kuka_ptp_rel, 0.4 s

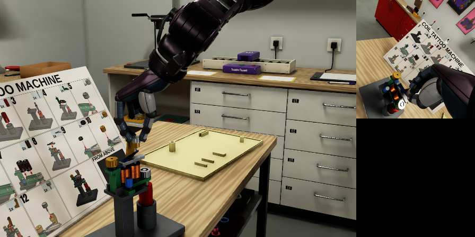R joints 73 5 -98 66 40 -74 94, 596 35 195, 0 0 -100, 95 -32 0, 8, tips 12 28 104, 20 50 105, 5 49 105, -9 35 47, -18 35 43. Torso joints 891. Base. Camera 551 677 402, -4 -96 -27, -100 4 0

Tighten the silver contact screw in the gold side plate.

PTP_REL {A1 3.87, A2 7.51, A3 -4.48, A4 7.76, A5 4.44, A6 17.71, A7 -19.60}
GRIP(14.9)
SET_thumb({thumb_x -1.7, thumb_y -13.1, thumb_z 3.0})
SET_index({index_x 0.8, index_y 9.4, index_z 2.4})
SET_middle({middle_x 0.0, middle_y 7.7, middle_z 1.6})
SET_torso({t1 -2.6})
